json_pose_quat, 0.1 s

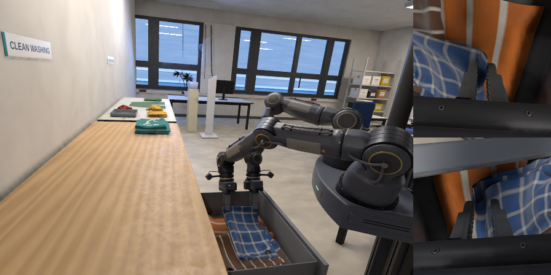R 397 -83 723, -17 34 -93, -45 81 38, 22. L 514 -19 721, -18 33 -93, 45 -81 -38, 11. Base. Camera 366 911 1318, 27 -92 -28, -95 -30 7
{"right": {"position": [0.397, -0.083, 0.723], "rotation": [0.041, 0.247, -0.950, -0.189], "gripper": 0.022}, "left": {"position": [0.514, -0.019, 0.721], "rotation": [0.185, -0.950, -0.247, 0.048], "gripper": 0.011}, "base": [0.000, 0.000, 0.000]}

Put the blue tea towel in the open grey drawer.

{"right": {"position": [0.399, -0.085, 0.723], "gripper": 0.028}, "left": {"position": [0.516, -0.023, 0.721], "rotation": [0.184, -0.950, -0.247, 0.048], "gripper": 0.028}}
